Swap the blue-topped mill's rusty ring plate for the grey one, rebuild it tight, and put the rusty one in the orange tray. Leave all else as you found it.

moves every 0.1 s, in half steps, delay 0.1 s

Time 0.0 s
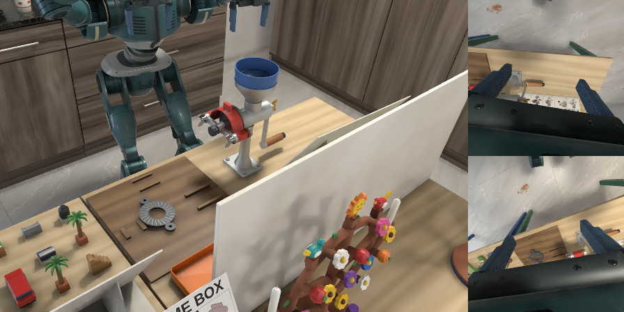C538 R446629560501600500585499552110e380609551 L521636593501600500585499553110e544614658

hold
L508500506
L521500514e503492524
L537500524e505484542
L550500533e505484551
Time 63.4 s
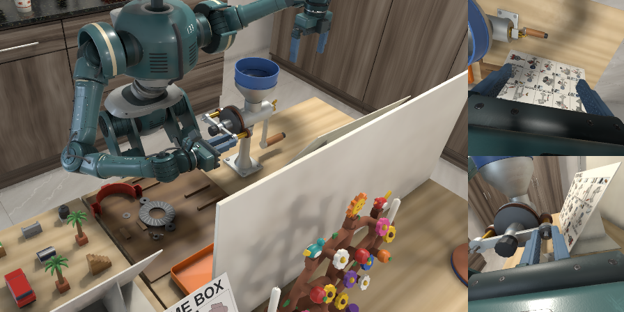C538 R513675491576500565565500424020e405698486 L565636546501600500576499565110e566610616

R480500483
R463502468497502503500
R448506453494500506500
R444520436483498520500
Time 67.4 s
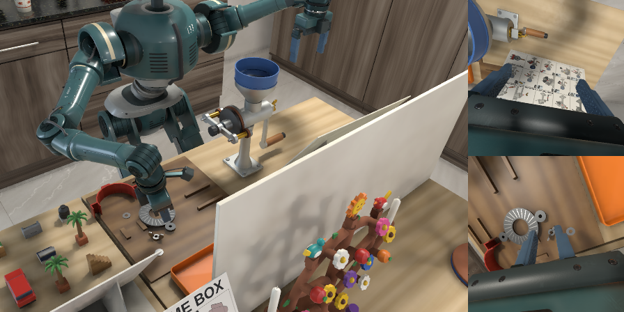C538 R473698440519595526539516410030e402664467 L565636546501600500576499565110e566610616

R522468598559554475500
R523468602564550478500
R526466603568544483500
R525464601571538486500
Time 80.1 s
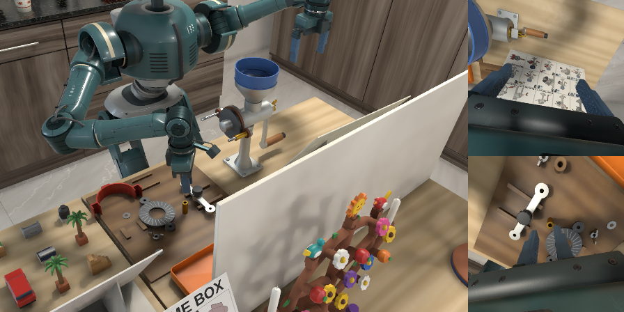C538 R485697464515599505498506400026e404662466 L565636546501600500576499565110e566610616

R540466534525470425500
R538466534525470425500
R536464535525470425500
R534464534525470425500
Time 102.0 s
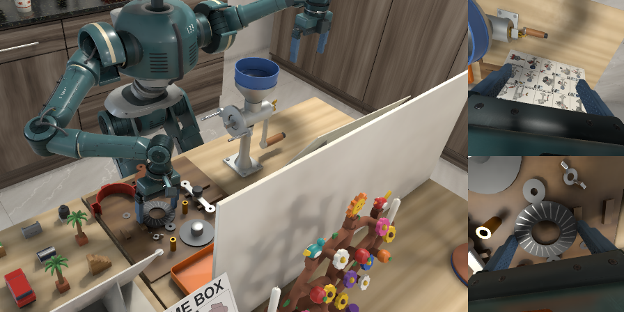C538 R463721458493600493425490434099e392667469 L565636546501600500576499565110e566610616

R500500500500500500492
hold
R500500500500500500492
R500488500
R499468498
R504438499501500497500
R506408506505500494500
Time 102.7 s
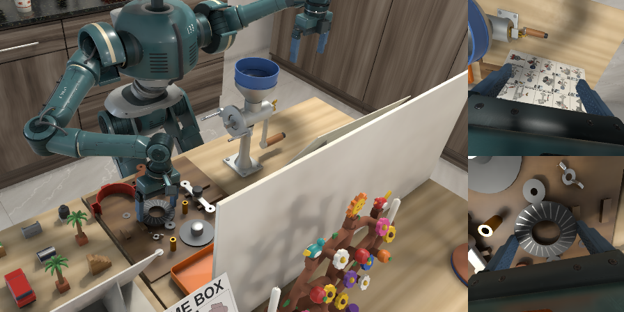C538 R463718457493600493425490434098e392666469 L565636546501600501576499565110e566610616

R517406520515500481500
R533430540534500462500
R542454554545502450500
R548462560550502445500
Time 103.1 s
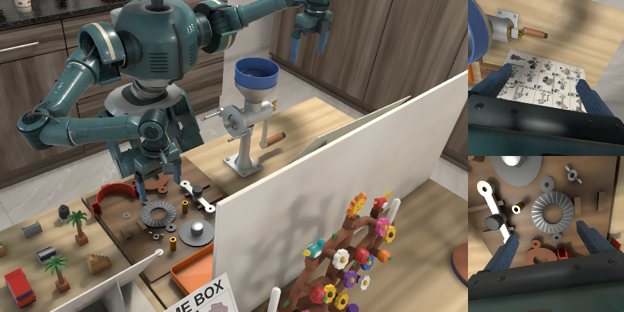C538 R467700462509599506426511434096e389661468 L565636546501600500576499565110e566610616

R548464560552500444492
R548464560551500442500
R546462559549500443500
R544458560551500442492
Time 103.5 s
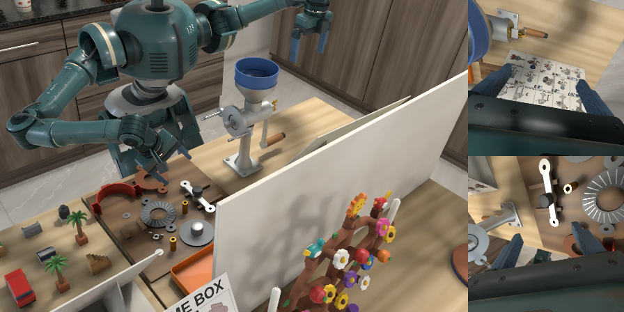C538 R478691475548578540441562449083e380665472 L565636546501600500576499565110e566610616

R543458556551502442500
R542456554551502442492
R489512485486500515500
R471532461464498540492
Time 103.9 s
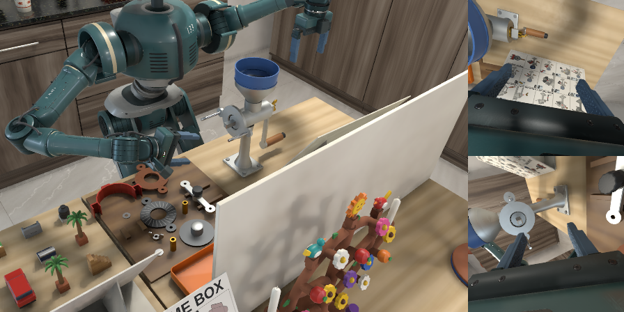C538 R487681487573532561476595480067e376675478 L565636546501600500576499565110e566610616

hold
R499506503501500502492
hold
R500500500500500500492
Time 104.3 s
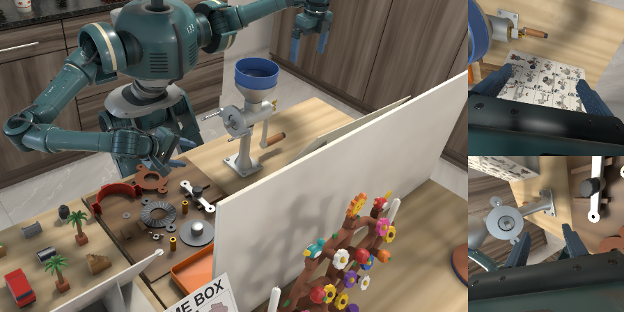C538 R483685483565552555460585466051e377669475 L565636546501600500576499565110e566610616

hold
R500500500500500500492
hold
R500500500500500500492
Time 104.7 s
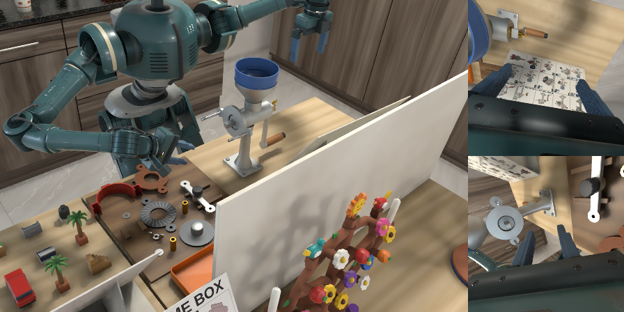C538 R483685483565552555460585466035e377669475 L565636546501600500576499565110e566610616

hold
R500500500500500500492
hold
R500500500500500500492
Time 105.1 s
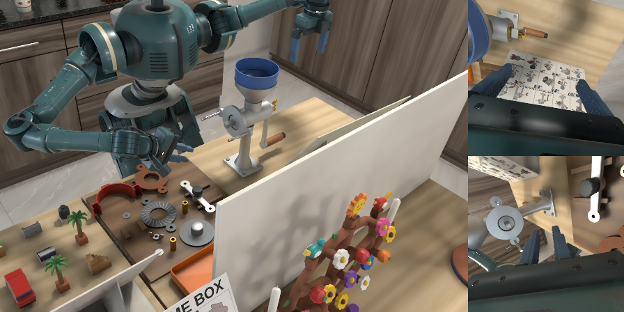C538 R483685483565552555460585466019e377669475 L565636546501600500576499565110e566610616

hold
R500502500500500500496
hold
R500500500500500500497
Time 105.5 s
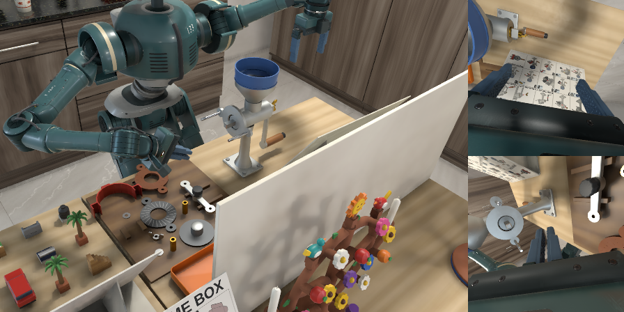C538 R483685483565552555460585466003e377669475 L565636546501600500576499565110e566610616

R496504495495496504540
R490512487484488509540
R480524475469478516540
R469536461455466523540
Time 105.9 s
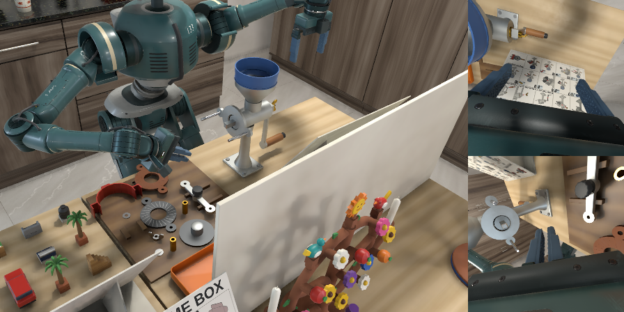C538 R482687482561557555459582459012e378669474 L565636546501600500576499565110e566610616

R460542452446458527540
R458542446444458530540
R459542444443456532540
R459540442441456533540
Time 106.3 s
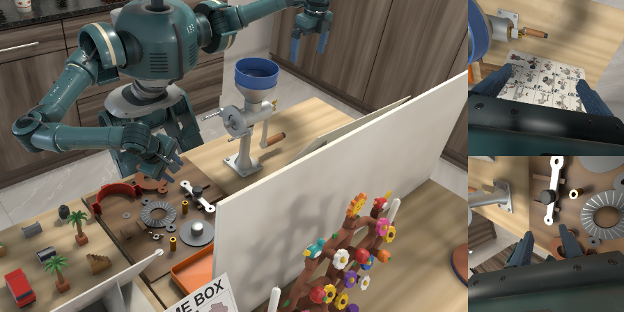C538 R474695472533585541464551422048e386665471 L565636546501600500576499565110e566610616

R462546445444458528540
R469562453451464524540
R477566465466474519535
R489558485484488509500
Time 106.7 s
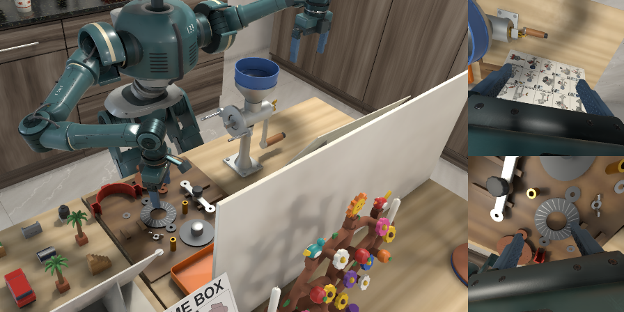C538 R466707460504600507485507401084e390664469 L565636546501600500576499565110e566610616

R497540497
R500518500
R502502499500500500500
hold
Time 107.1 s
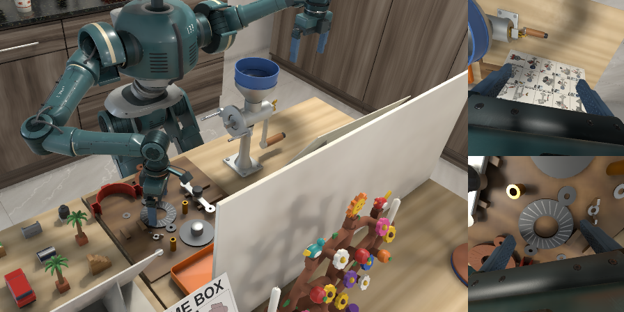C538 R464716458500600500491500400110e390666469 L565636546501600500576499565110e566610616

hold
R498512501500490500500
R496522501500480500500
R496530501500486500500
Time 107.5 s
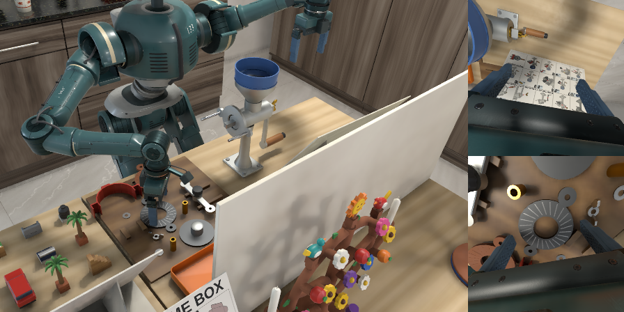C538 R465717458500600500494500400110e390666469 L565636546501600500576499565110e566610616

R500530500
R500520500
hold
hold
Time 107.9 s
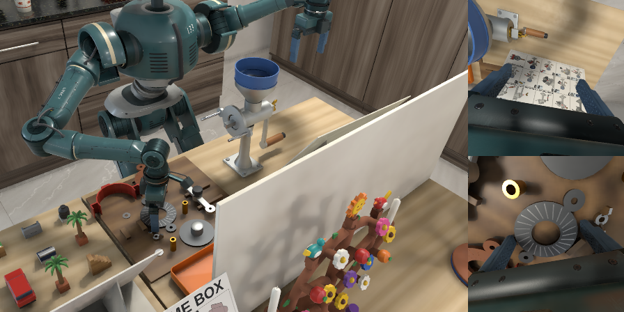C538 R464722458500600500500500400110e390668470 L565636546501600500576499565110e566610616

hold
R500500500500500500492
hold
hold
R500500500500500500492
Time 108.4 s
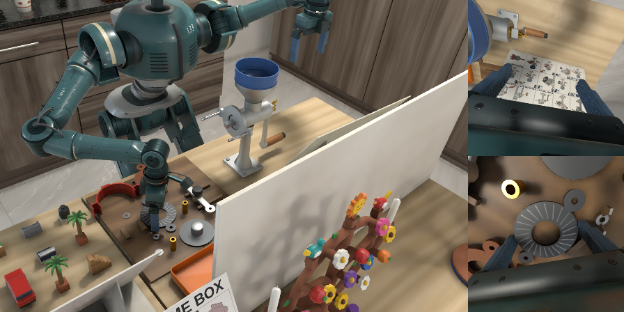C538 R464722458500600500500500400102e390668470 L565636546501600500576499565110e566610616

hold
R500500500500500500492
R500486500
R500464500
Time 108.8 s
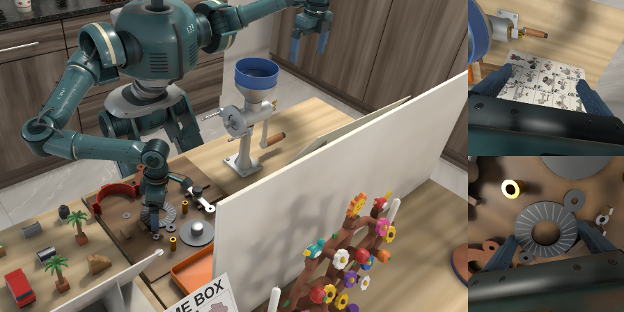C538 R464722458499600500500500400102e390668470 L565636546501600500576499565110e566610616

R505430503503500495500
R510398512509500489500
R523398528521500474500
R541424550538500455500
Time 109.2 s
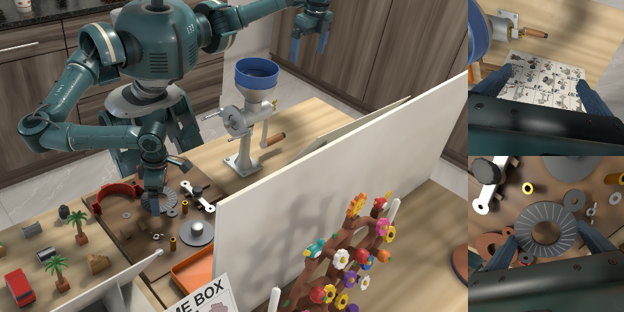C538 R466705460506600505500505400102e389664469 L565636546501600500576499565110e566610616

R550446566549500443500
R553452569552500440500
R555452569554500437500
R552450567554500437500
